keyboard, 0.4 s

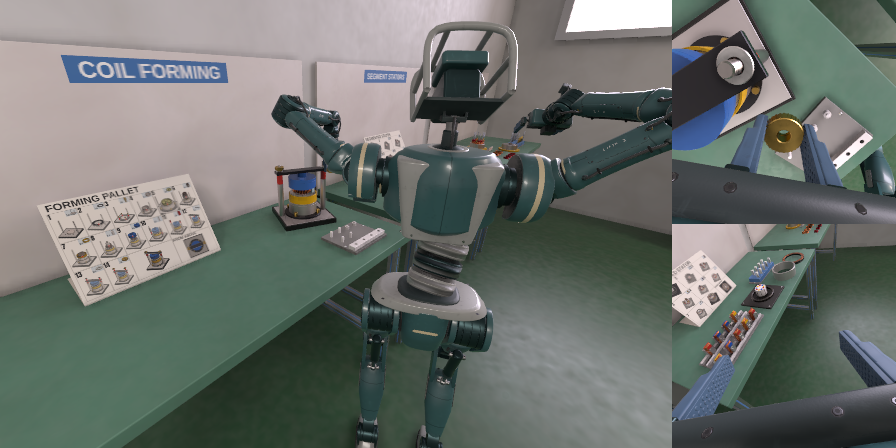R 690 154 1091, 20 47 86, 98 0 -22, 110. L -15 363 1292, 2 100 0, 96 -2 -28, 35. Base. Camera 599, 1 43 90, 100 -2 0

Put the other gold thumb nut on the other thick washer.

L> a32 r39 w26 q9 x35
